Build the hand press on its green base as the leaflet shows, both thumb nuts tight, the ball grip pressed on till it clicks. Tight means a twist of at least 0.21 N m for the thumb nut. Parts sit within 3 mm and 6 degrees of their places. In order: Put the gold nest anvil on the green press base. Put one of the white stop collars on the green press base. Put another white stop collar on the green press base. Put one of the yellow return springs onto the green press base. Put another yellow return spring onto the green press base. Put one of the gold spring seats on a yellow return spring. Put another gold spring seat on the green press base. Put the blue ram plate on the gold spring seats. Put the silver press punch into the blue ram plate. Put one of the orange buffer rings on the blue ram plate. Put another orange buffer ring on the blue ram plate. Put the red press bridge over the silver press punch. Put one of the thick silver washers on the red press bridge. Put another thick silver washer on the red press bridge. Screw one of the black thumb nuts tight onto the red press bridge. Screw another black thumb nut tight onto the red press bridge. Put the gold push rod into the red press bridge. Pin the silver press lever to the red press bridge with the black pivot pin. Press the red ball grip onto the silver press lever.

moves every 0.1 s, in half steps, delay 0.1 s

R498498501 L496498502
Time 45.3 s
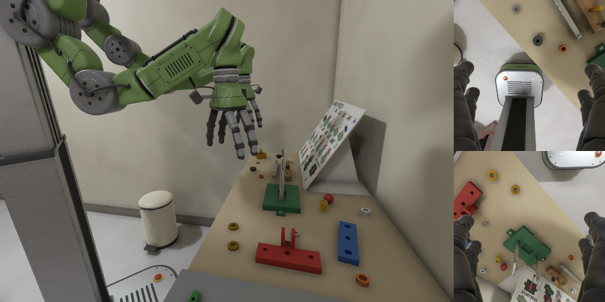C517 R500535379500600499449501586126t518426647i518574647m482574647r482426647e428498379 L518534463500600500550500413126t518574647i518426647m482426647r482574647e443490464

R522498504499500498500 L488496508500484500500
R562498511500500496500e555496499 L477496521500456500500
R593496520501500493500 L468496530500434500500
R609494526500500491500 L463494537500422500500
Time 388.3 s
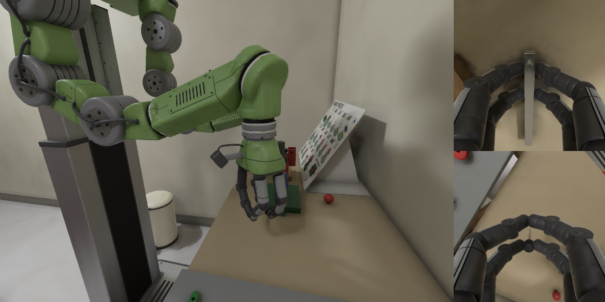C517 R512559342500600499461501592000t518494644i518505643m482511646r482487646e440512364 L536582451500600500420500559009t519512648i518487648m482488647r482513647e460529463

Lt500479489i500530483m500528484r500471484
Lt500471483i500539473m500537474r500461474
R499498503498502501500 L498496501i500538474m500536475
R510492511494518510500 L498476501t500473484m500535476r500463475
R522488522487538518500 L500450500r500463476
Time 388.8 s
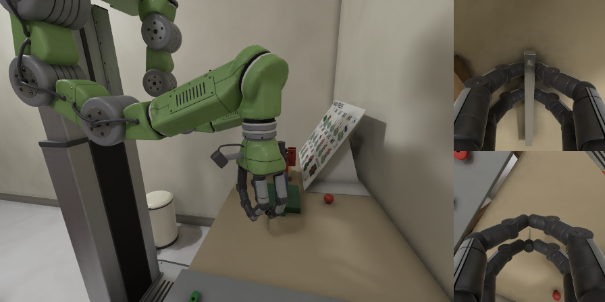C517 R512559342499600499461501592000t518494644i518505643m482511646r482487646e440512364 L536582451500600500420500559005t519510646i518489646m482490646r482511646e460529463

R535482529483560520500 L508426498500506500500
R542482535483572515500 L514410493500512500500
R547480535493578513500 L511400481502522499500
R548480534504580512500 L500398464501532497500
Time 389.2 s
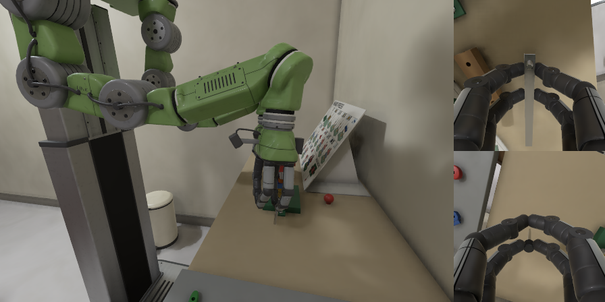C517 R519557347485599492497508600000t518494644i518505643m482511646r482487646e452503365 L537569450501600500422500563005t519510646i518489646m482490646r482511646e463525462

R546476529518578513500 L479412441501548497500
R540476527530574516500 L461430423500562500500
R534478523542570517500m500483492e559462452 L450446409501570502500
R528480520548566516500 L448452401501572502500
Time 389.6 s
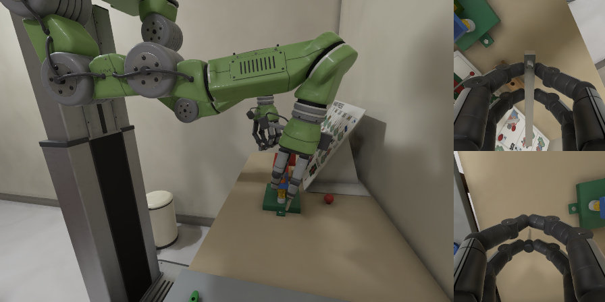C517 R528552355474596513549502587000t518494644i518505643m482511646r482487646e468489361 L534551440502600500445501584005t519510646i518489646m482490646r482511646e464516460

R523484515554560522500 L444456398498574496500
R519484515558554527500 L443456401496572491500
R513486516561550528500e530532440 L446456406496570491500e473448496
R509488518561548528500e509558446 L450458413497566495500e482440491
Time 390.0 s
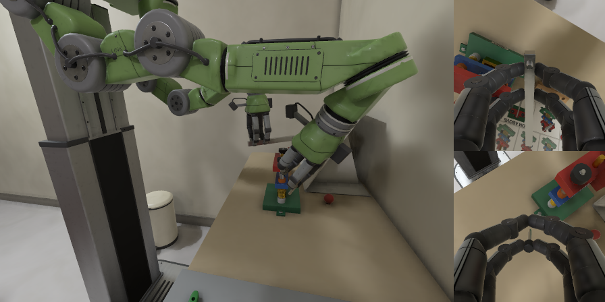C517 R534548360474579556582487556000t518494644i518505643m482511646r482487646e479481349 L524542420505600498493502600005t519510646i518489646m482490646r482511646e460510457

R502492517563548527500e496552453 L463478436502548504500e506456481
R502490517564550526500e486544460 L478500462508528512500e524482472
R500494518563550527500 L492506484508512512500
R499496521561550528500 L497502495
